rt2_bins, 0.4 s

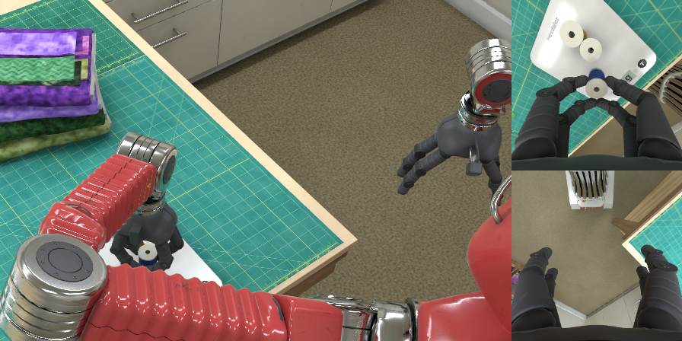R 394 56 233, 0 0 -100, 0 100 0, 126, tips 18 -74 147, 18 74 147, -18 74 147, -18 -74 147. L 274 522 92, 0 0 -100, -17 -99 0, 22, tips 18 19 147, 18 -20 147, -18 -6 143, -18 7 142. Camera -527 375 1218, 67 -1 -74, 9 -99 9

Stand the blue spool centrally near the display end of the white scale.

0 128 128 128 128 128 128 0 128 128 128 128 128 128 128 128 128 128 128 128 126 115 111 129 128 144 240 128 128 128 128 128 128 128 128 128 128 128 128
